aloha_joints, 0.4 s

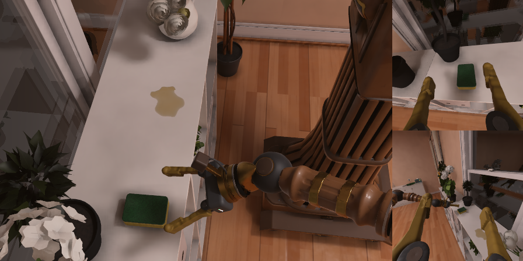R joints 129 48 79 134 30 16 112, 385 21 746, 41 91 -7, 84 -41 -36, 100. L joints 136 85 23 113 14 33 92, 532 492 429, 87 15 -47, 20 -98 7, 100. Torso joints 480. Camera 416 760 1141, 10 -51 -85, -99 -13 -4
[2.378, 1.475, 0.400, 1.965, 0.236, 0.581, 1.598, 1.00, 2.245, 0.844, 1.371, 2.337, 0.526, 0.280, 1.952, 1.00, 0.480]

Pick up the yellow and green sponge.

[2.392, 1.211, 0.226, 1.868, 0.477, 0.449, 1.557, 1.00, 2.236, 0.845, 1.374, 2.340, 0.521, 0.283, 1.951, 1.00, 0.481]
